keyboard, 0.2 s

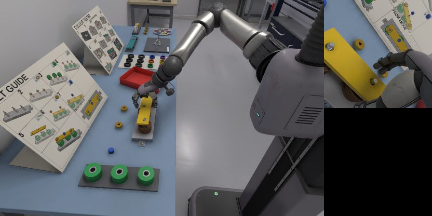R -51 515 629, 0 100 0, -100 0 6, 61, tips 12 3 104, 20 75 106, 6 76 105, -8 34 55. Base. Camera 1396, 2 64 77, 100 -3 0

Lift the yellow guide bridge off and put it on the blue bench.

> f3
